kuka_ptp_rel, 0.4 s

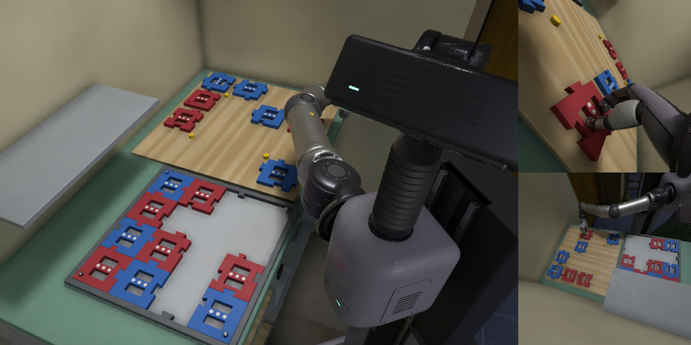R joints 97 96 -83 56 -55 97 58, -124 -667 861, 8 -17 -98, 83 -53 16, 27, tips 19 22 107, 18 62 105, 3 60 105, -8 34 54. Torso joints 709. Base. Camera 372 321 1655, -23 -69 -69, -95 31 0

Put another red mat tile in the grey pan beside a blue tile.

PTP_REL {A1 -0.03, A2 -0.22, A3 -0.03, A4 0.34, A5 0.04, A6 0.07, A7 -0.11}
GRIP(13.7)
SET_thumb({thumb_x -4.8, thumb_y 10.5, thumb_z -2.4})
